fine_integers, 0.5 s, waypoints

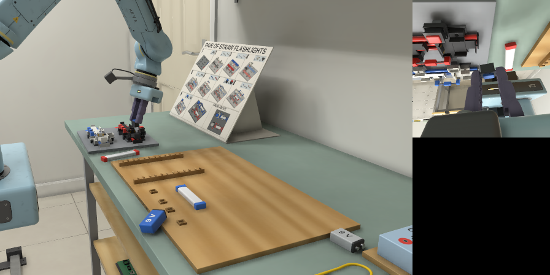R 459 192 84, -33 -7 -94, 20 -98 1, 20. Base. Camera 154 -877 333, 42 87 -27, 90 -44 0
45903,19175,8376,30407,2997,-5325,1989,0,0,0

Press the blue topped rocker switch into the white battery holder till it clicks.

40816,25813,6608,30974,-265,-5459,0,-1,3,-1
